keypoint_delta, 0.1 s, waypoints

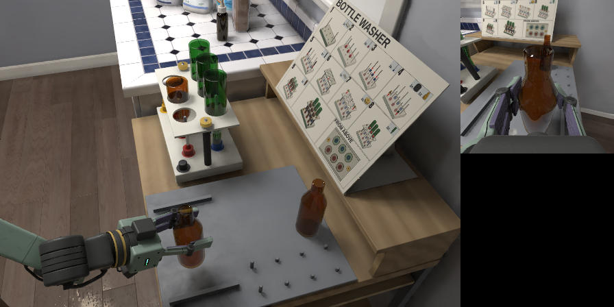R -65 636 427, 81 36 47, 50 0 -86, 56. Base. Camera 1582, 0 70 71, 100 -1 0

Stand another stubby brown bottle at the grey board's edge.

R485513484498502497492502516 B500500500
